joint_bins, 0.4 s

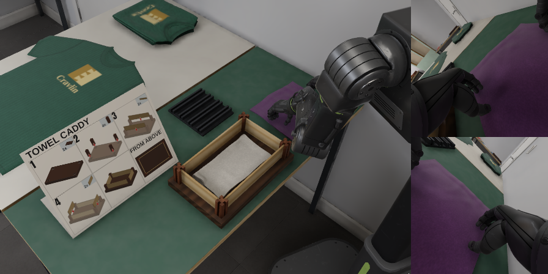R joints 23 16 -44 57 19 -30 16, 541 -128 27, 2 1 -100, 95 31 2, 34, tips 13 16 104, 18 63 105, 3 63 105, -10 63 102, -23 65 91. L joints 11 0 -38 65 -30 -55 70, 480 55 27, 2 1 -100, -95 -31 -2, 34, tips 13 -16 105, 18 -63 105, 3 -63 105, -11 -63 102, -23 -64 92. Torso joints 945. Base. Camera -402 727 1106, 62 -26 -74, -38 -92 0

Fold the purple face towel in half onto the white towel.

132 123 126 112 131 137 124 108 128 128 128 128 128 128 128 128 128 128 128 128 128 128 128 131 125 128 115 125 135 134 109 128 128 128 128 128 128 128 128 128 128 128 128 128 128 128 128 128 128 128
